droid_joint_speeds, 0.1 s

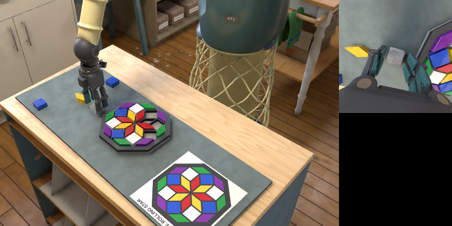R joints 139 13 -11 110 -4 -27 13, 671 -403 54, 0 0 -100, 44 90 0, 55. Torso joints 655. Base. Camera 1649 229 987, -71 -25 -66, -32 95 -1

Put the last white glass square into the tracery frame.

[-0.05, 0.01, 0.01, 0.01, 0.00, 0.06, 0.00, 0.51, 0.000, 0.000, 0.000, 0.00]
